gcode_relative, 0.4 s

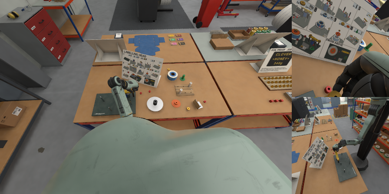R 589 -148 129, 0 -1 -100, 22 -98 1, 8, tips 9 43 145, 30 76 150, 7 65 145, -13 51 67. Base. Head -27 59. Camera 87 -32 859, 46 -23 -86, -45 -89 0

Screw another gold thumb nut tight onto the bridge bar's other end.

G91 G1 X-5.3 Y-2.0 Z-3.0 A-0.4 B0.0 C-0.5 S0.0
M100 (thumb) -0.2 1.5 -0.3
M100 (index) 0.2 -1.9 -0.5
M100 (middle) 0.0 -1.6 -0.1
